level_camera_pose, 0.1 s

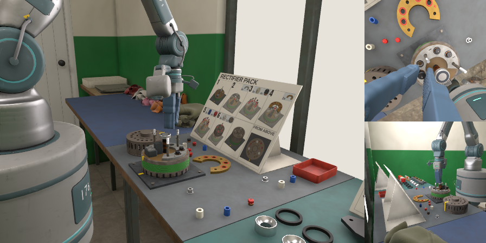R -40 260 879, -3 99 -10, -31 -11 -94, 14. Camera 399, 0 27 96, 100 0 0
R490565470497599490469489406014

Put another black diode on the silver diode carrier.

R490566470497599490469489406010
